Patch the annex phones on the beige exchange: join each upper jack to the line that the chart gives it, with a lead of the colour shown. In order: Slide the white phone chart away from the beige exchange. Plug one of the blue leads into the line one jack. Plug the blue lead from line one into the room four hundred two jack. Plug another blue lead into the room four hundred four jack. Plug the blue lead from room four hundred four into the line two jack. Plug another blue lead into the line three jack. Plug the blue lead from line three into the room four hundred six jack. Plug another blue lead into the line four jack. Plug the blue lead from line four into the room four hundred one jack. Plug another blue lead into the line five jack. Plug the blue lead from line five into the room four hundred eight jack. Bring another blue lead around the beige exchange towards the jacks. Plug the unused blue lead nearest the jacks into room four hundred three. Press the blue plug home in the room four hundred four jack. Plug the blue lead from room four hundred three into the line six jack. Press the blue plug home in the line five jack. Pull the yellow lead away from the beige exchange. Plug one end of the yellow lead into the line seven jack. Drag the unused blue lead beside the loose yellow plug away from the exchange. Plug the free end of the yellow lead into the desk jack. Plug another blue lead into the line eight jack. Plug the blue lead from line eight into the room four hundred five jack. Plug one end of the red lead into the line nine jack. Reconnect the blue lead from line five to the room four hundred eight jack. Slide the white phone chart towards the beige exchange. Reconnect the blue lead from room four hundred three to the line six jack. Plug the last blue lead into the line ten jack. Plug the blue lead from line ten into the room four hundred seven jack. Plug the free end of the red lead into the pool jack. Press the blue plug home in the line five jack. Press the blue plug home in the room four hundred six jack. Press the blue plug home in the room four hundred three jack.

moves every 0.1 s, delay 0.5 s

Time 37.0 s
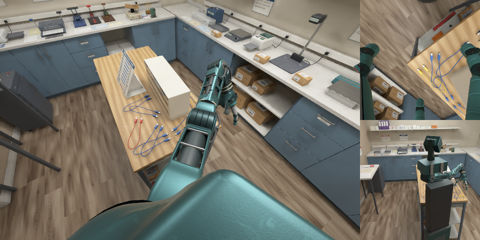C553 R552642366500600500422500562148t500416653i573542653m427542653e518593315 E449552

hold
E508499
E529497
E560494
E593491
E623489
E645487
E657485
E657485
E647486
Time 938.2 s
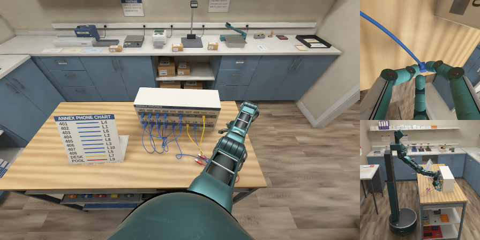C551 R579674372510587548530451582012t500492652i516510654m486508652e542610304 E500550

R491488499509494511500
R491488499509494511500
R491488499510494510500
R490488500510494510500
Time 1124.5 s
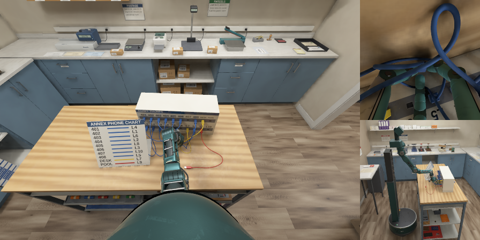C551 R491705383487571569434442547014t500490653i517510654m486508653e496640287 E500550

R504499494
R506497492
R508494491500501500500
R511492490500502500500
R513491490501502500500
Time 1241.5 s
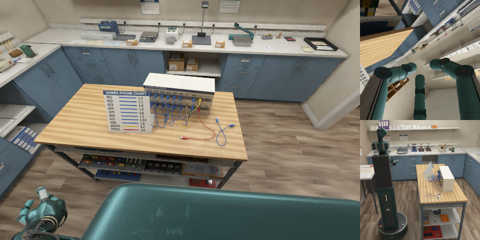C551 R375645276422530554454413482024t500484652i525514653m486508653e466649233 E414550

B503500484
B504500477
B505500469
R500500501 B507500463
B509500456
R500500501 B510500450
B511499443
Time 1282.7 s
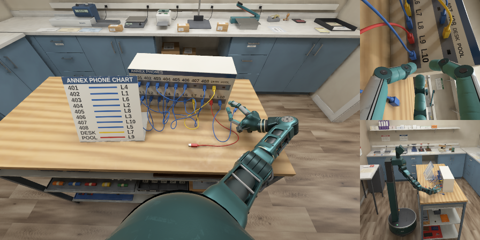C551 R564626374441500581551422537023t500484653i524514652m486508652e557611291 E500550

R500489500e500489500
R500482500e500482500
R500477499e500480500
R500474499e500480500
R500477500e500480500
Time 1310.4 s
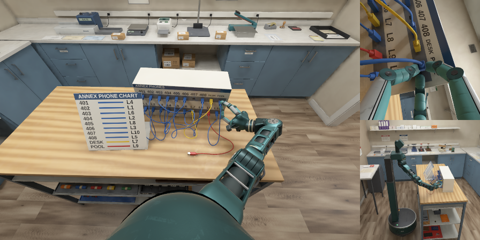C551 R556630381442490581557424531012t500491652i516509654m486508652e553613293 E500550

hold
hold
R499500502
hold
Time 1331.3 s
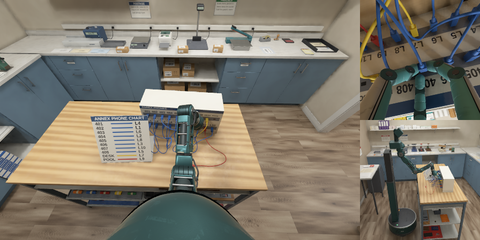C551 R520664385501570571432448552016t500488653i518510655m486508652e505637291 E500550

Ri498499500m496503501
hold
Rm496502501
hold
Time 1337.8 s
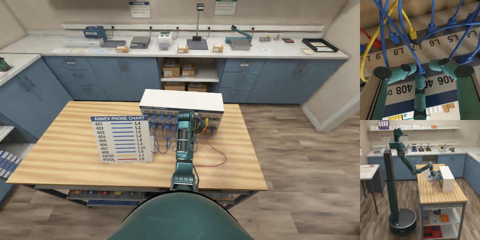C551 R519665382497567574430446546024t500484652i524514652m485508653e505640286 E500550

R513483494
R521487493
R531491492
R538494492
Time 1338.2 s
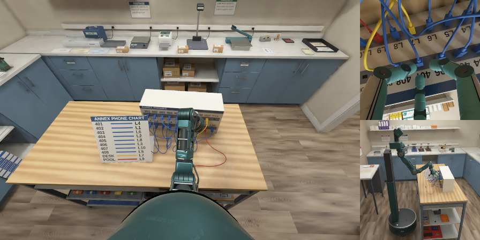C551 R518659380497567575430446546024t500484652i524514652m485508653e505640286 E500550

R544497492
R545500493
R541501494
R534501495
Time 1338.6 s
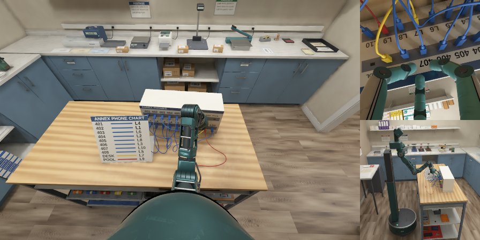C551 R524652378497567574430446546024t500484652i524514652m485508653e507639287 E500550

R519500497
R507499499
hold
hold
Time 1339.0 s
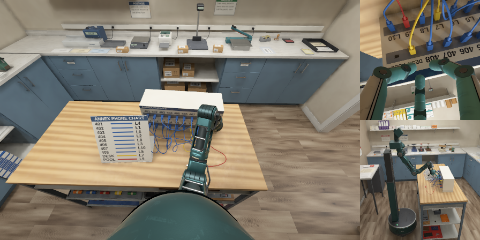C551 R540650375497567574430445546024t500484652i524514652m485508653e515639287 E500550

hold
hold
Rt500506500
hold
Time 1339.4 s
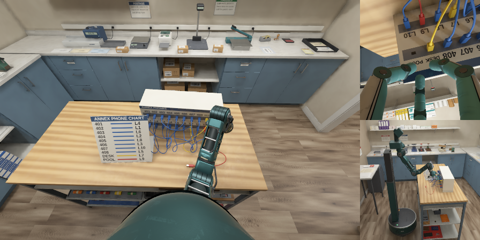C551 R550650373497567574430445546024t500484652i524514652m485508653e519638287 E500550

hold
hold
hold
hold
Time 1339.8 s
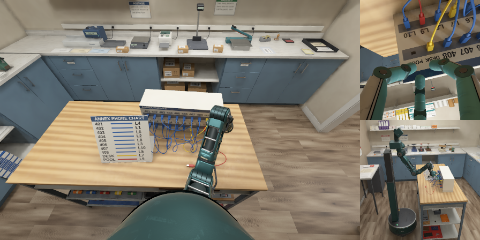C551 R550650373497567574430446546024t500484652i524514652m485508653e519638287 E500550

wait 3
R498503498499497501500
R496507495497493501500
R494511492496489501500
R493513491495486501500
R492514489494484501500
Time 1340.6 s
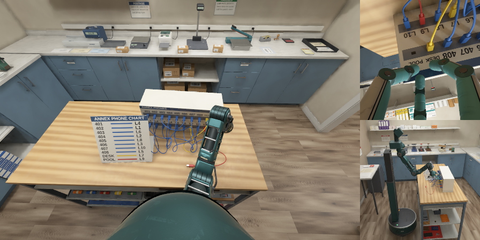C551 R550650373497567574430446546020t500490652i524514652m485508653e519638287 E500550

R492514488495484501500
R492514488496484501500
R492514488496484501500
R491514488496483502500
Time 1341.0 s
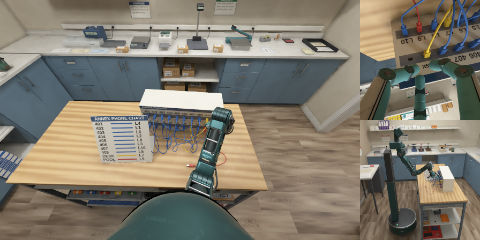C551 R548653371488570571426446540020t500490652i524514652m485508653e520638286 E500550

R491514488496483502500
R492514488497483502500
R492514488498483501500
R491514487498484501500
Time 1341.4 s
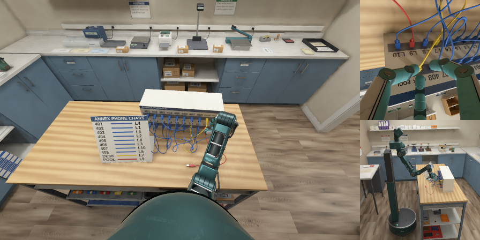C551 R544659366472574561419448526020t500490652i524514652m485508653e521639283 E500550

R491513487499484502500
R490513487499483502500
R491514487500483502500
R491514487500484502500
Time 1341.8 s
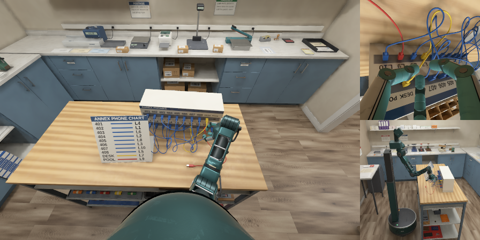C551 R540665361456576548416447508020t500490652i524514652m485508653e523640281 E500550

R490514486500484503500
R489514486501483503500
R490515485502483502500
R491515486502484502500
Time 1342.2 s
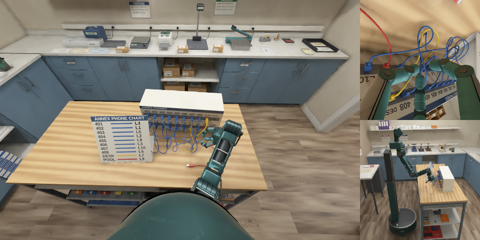C551 R536671355445576535417445488020t500490652i524514652m485508653e523641279 E500550

R490515486502484503500
R490516486503484503500
R491517485504484503500
R490516483505484503500
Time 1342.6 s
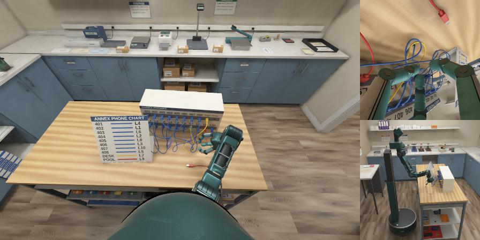C551 R531677349435573521425442469020t500490652i524514652m485508653e523642277 E500550

R490516483505484503500
R489517483505484502500
R490517485506485502500
R492514488505489502500
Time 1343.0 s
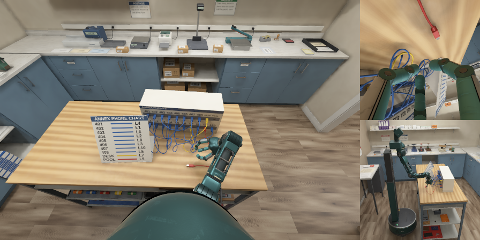C551 R527683342429570508437441450020t500490652i524514652m485508653e523644274 E500550

R496509492503493502500
R498504496502497501500
hold
hold
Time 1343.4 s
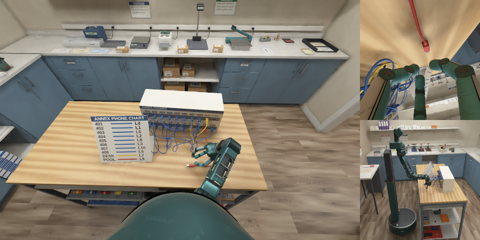C551 R523690335426567496453443433020t500490652i524514652m485508653e521645271 E500550

hold
R498503500
R495506501500501500500
R494509501
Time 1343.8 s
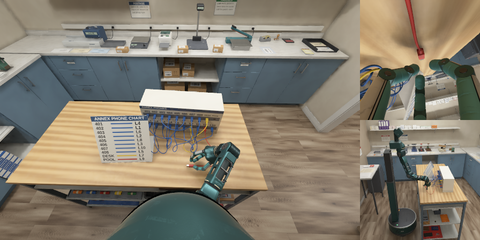C551 R521694332425565492460445426020t500490652i524514652m485508653e521646269 E500550

R494511500
R497511499
R499509500
R501506500
hold
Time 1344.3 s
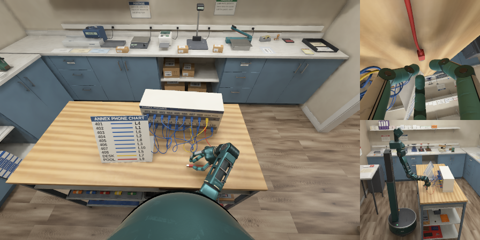C551 R520695332425565492460445427020t500490652i524514652m485508653e520646268 E500550

R500501499
R500501498
hold
hold
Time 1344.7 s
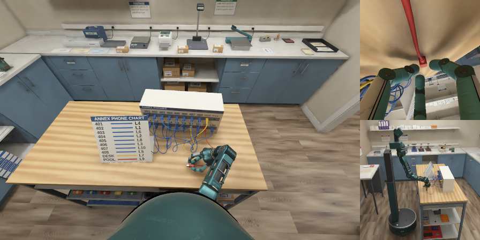C551 R519699332425565492460445427020t500490652i524514652m485508653e519647268 E500550

hold
Ri491495501
Ri489494499
Ri488493498
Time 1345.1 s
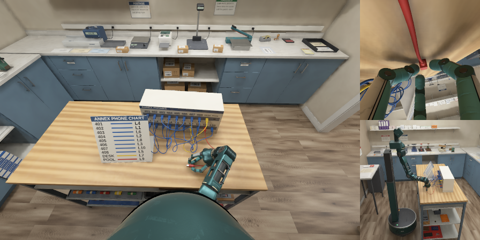C551 R519700332425565493459445427020t500490652i524514652m485508653e519647268 E500550

Ri486492495
Rt500501500i486492495
Rt500503500i485492494
Rt500507498i485491492
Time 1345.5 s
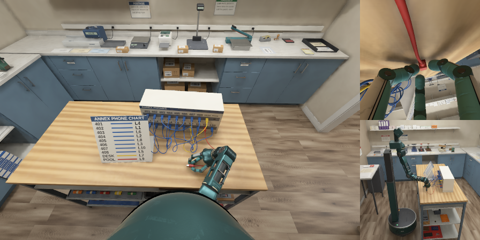C551 R519700331425565493459445427017t500490652i520512653m485508653e519647268 E500550

Rt500510496i485491492
Rt500514494
Rt500517491
hold
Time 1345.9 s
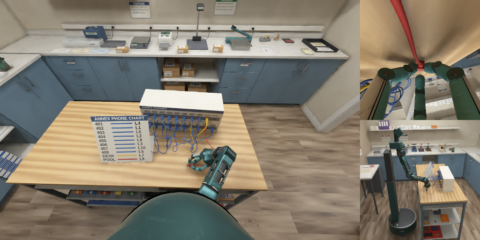C551 R519700332425565493459445427014t500486654i513508653m485508653e519647268 E500550

hold
hold
hold
R500494500
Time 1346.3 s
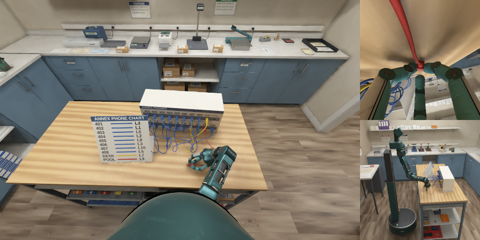C551 R519700332425565493459445427013t500487654i513507653m485508653e519647268 E500550

R501487500
R502480499
R502477499
R501484499
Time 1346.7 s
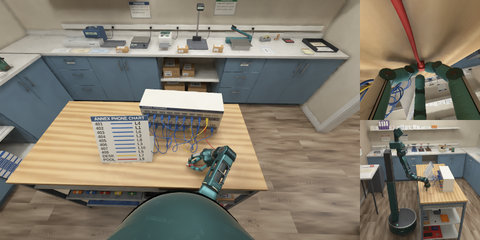C551 R519700331425566493459445427013t500490653i514508654m485508653e519647268 E500550

hold
R500499500
hold
hold
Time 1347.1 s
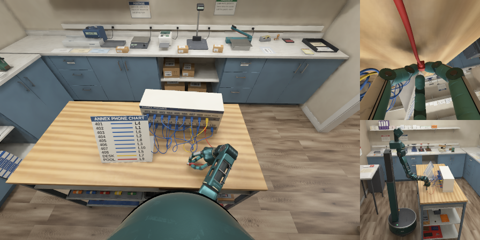C551 R519694331425566493459445427013t500490653i514508654m485508653e519647267 E500550

hold
R501498502499502501500
R503495504498505503500
R505492506497508506500
R505490508496510507500
R506489509496511508500
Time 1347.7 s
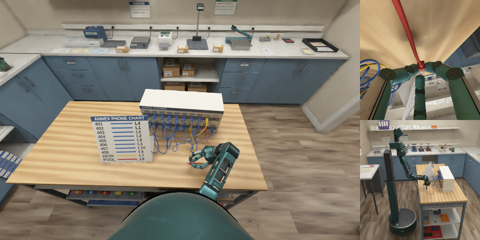C551 R520691331425565493459445427013t500490653i514508654m485508653e519647267 E500550

R506488510496510508500
R507488509496510508500
R507488509496510508500
R507488509496511508500
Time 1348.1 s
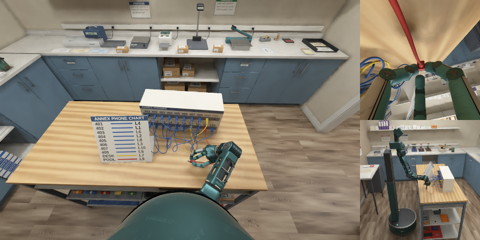C551 R521689333421561497457440432013t500490653i514508654m485508653e521646269 E500550

R507488509496510508500
R509488508496510508500
R509489508496510509500
R508489508495510509500
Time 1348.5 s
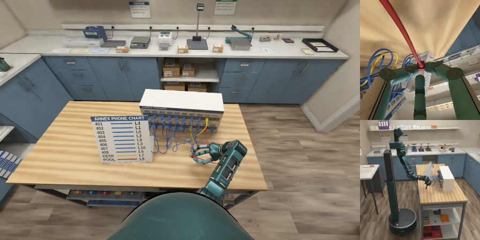C551 R523684337415552506455432443013t500490653i514508654m485508653e524644271 E500550

R507488509495509509500
R507488509496509509500
R507488509495509509500
R507488508495509509500
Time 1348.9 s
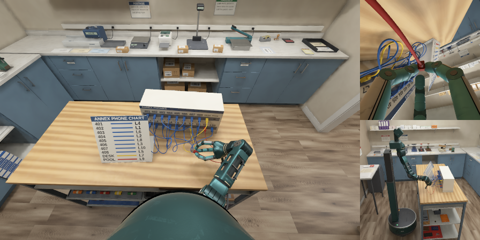C551 R526678341411542516456423454013t500490653i514508654m485508653e528643273 E500550

R507488508495509509500
R507487508495509509500
R507487509495509509500
R507487508495508510500
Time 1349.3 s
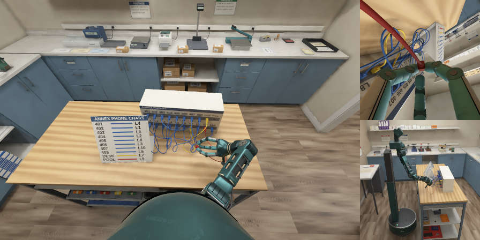C551 R529673345409531526461415465013t500490653i514508654m485508653e531641274 E500550

R508487508495508510500
R508487508494508510500
R507487508494507510500
R507487509494507510500
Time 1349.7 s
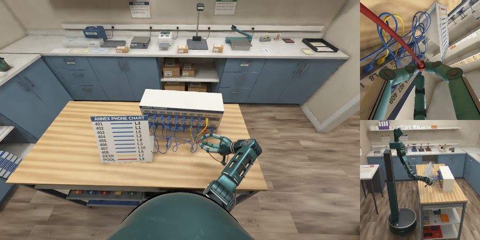C551 R532668349409522536468408476013t500490653i514508654m485508653e534639276 E500550

R507487509494507510500
R506488508494507510500
R507488509494507510500
R508488510494507510500
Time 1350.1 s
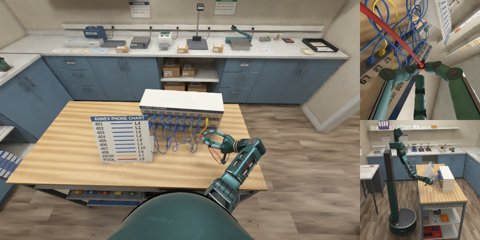C551 R535662353411512545480403487013t500490653i514508654m485508653e537637277 E500550

R508487510494506511500
R507487509494506511500
R507486510493506510500
R508487510493506510500
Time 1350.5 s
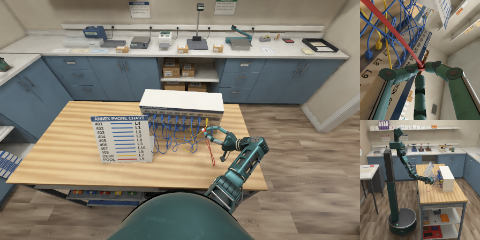C551 R538657357415504553493400497013t500490653i514508654m485508653e539635279 E500550

R508485510493506510500
R509486509493506511500
R509485510493505510500
R510486510493505510500
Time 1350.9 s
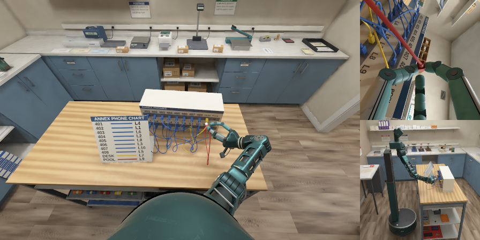C551 R541651361420497560509401507013t500490653i514508654m485508653e542632281 E500550

R509485511493505510500
R509485510492505511500
R508485510492505510500
R509485510492505510500
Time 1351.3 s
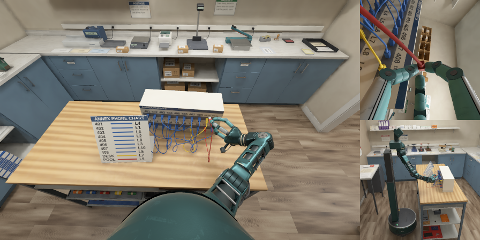C551 R545645365427492568524404515013t500490653i515508654m485508653e544629283 E500550

R509485510492504510500
R509484511492504511500
R509484510492504510500
R507488507494503507500
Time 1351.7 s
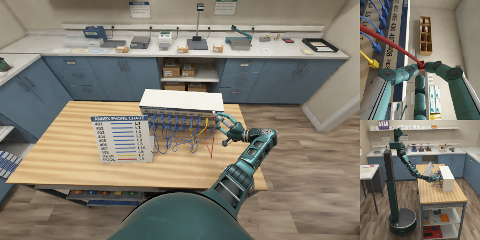C551 R549639370433490574539411524013t500490653i515508654m485508653e547625285 E500550

R504492504496502505500
R502497501
hold
R500499500
